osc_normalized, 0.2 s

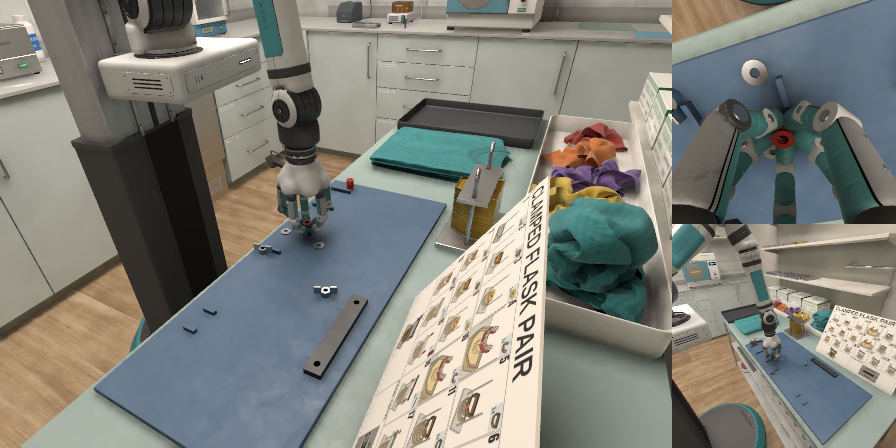R 422 -121 38, 0 0 -100, 98 20 0, 12, tips 0 -14 145, 12 -5 145, 8 11 145, -8 13 145, -14 -4 145. Base. Camera 739 -759 496, -31 78 -54, 94 35 -4

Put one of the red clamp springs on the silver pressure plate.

[-0.001, 0.000, 0.076, 0.000, 0.000, 0.000, 0.79, 0.000, 0.001, -0.008, -0.007, 0.007, -0.013, -0.007, -0.006, -0.013, 0.006, -0.007, -0.013, 0.007, 0.000, -0.013, 0.000, 0.000, 0.000]
